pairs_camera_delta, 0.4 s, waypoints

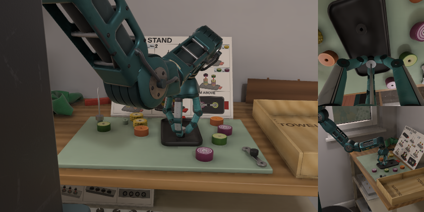R 60 62 811, 1 96 28, 72 19 -67, 20, tips 0 -18 152, 16 9 152, -16 9 152. Camera 331, 0 -96 -28

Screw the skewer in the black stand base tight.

position x=+0 y=+0 z=+0 rotation rx=+0.3 ry=+33.4 rz=+9.9 grip=-15 thumb thumb_x=+0 thumb_y=+10 thumb_z=-4 index index_x=-14 index_y=-9 index_z=-7 middle middle_x=+14 middle_y=-9 middle_z=-8
